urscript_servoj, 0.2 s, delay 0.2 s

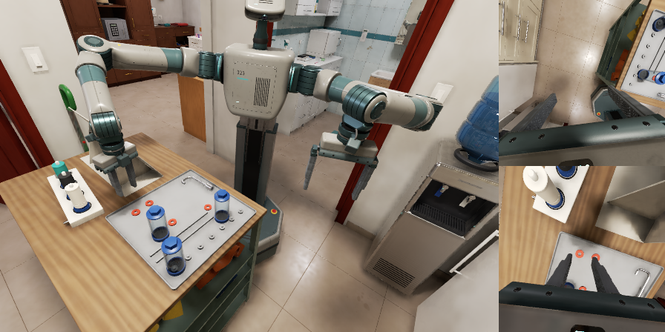R joints 105 49 -125 99 -83 66 -31, 612 -347 124, 0 0 -100, -97 23 0, 48. L joints 93 55 -79 103 -85 103 -131, 587 346 298, 0 0 -100, 0 -100 0, 128. Torso joints 762. Base. Camera 1125 201 727, -79 -15 -60, -24 97 8
servoj([1.8360, 0.8496, -2.1772, 1.7234, -1.4540, 1.1482, -0.5398]) # right
rq_move(159) # right
servoj([1.6290, 0.9566, -1.3759, 1.7974, -1.4830, 1.7978, -2.2870]) # left
rq_move(0) # left
set_torso([0.762])
set_base([0.000, 0.000, 0.0000])

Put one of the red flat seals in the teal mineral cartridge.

servoj([1.7016, 0.8454, -2.1547, 1.8666, -1.6346, 1.0834, -0.3247]) # right
rq_move(153) # right
set_base([0.000, 0.000, 0.0004])
